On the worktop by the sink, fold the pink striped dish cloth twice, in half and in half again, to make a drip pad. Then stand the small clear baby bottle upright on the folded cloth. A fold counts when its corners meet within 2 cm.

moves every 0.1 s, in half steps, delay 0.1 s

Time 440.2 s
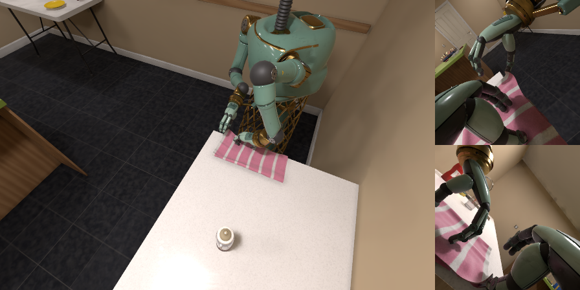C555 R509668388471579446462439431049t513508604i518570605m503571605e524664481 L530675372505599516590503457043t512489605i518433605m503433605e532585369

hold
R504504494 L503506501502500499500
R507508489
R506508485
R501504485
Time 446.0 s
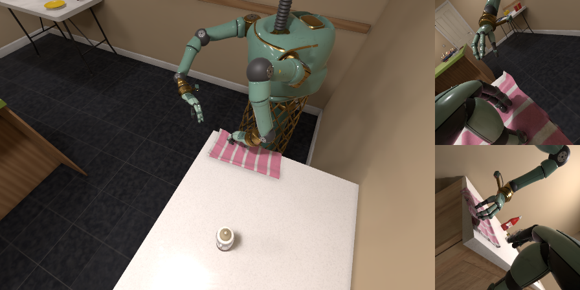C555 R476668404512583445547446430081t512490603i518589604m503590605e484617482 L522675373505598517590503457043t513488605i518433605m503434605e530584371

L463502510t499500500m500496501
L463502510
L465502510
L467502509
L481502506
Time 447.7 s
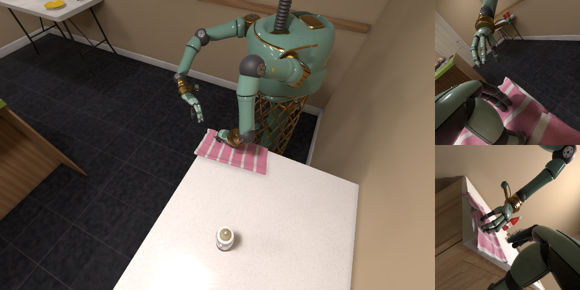C555 R476668404512583445547446430081t512490603i518589604m503590605e484617482 L509675375507598516583503444043t513488604i518433605m504433605e526585377

Lt500500501
L503502503m500497501
hold
hold
L503476501t500504500i500497500m500493501
L508454497498498501500t500506500i500496500m500492500
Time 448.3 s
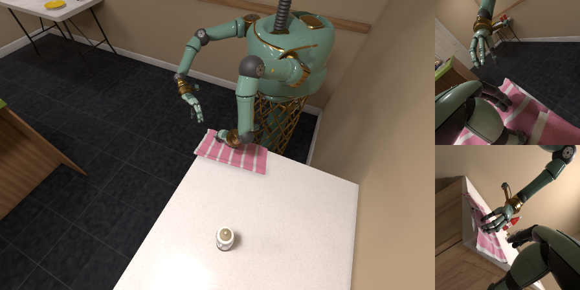C555 R476668404512583445547446430081t512490603i518589604m503590605e484617482 L509674375508598516581503442043t513488605i518433605m504432606e525586377

L528458482496488501500t500512500i500488500m500489499
L549472464494478502500i500490500m500493499
L563486449492470503500e528488471
L568494441492468503500m500499500e531496466
L572498437490466501500e535500460
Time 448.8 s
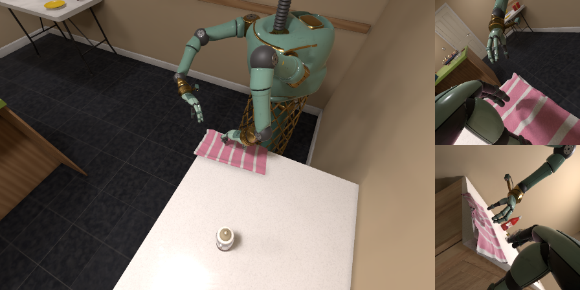C555 R476668404512582445547446430081t512490603i518589604m503590605e484617482 L519666365503599512590503457067t513500605i518421605m504421605e533577374

L570500438490466501500e536502462
L562504447492470501500e532508464
L553512457492474501500e529516467
L531526474494484500500e517524471
L512534492e504530475
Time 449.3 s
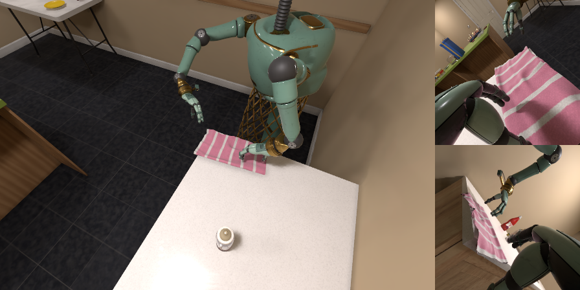C555 R476668404512582445547446430081t512490603i518589604m503590605e484617482 L535668350498600505599503484068t513501605i518421605m504420605e543578364

L503522501
L501508504
L503500503500500500500
hold
hold
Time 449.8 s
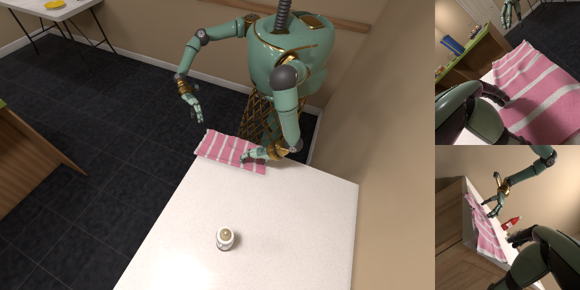C555 R476668404512582445547446430081t512490603i518589604m503590605e484617482 L536672350499600505599502484068t513501605i518421605m504420605e544582360

hold
hold
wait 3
L503502503
L503508503
L501510502
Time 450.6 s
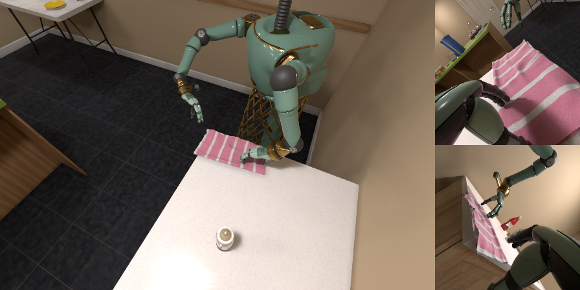C555 R476668404512582445547446430081t512490603i518589604m503590605e484617482 L536673350499600505599502485068t513501605i518421605m504420605e544582360

L501510502
L501510504
L501510504
L503510503
L501498504
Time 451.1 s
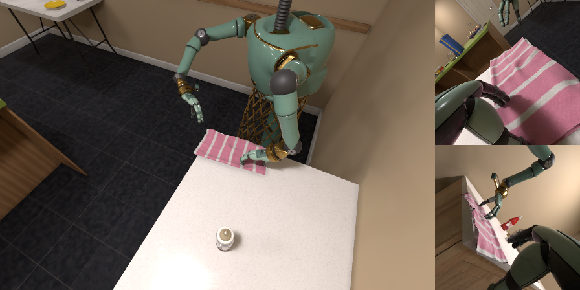C555 R476668404512582445547446430081t512490603i518589604m503590605e484617482 L536675350499600505599502484068t512501604i518421605m504420605e545584359

L503498501t501499500
hold
hold
hold
hold
hold
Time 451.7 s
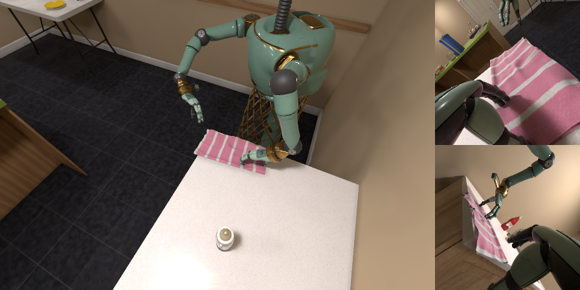C555 R476668404512583445547446430081t512490603i518589604m503590605e484617482 L536675349499600505599502484067t513500604i518421605m504420605e545584359

hold
L501502502
L499502496500504500500
L496500489500508500500t499500500
L493500486498508501500
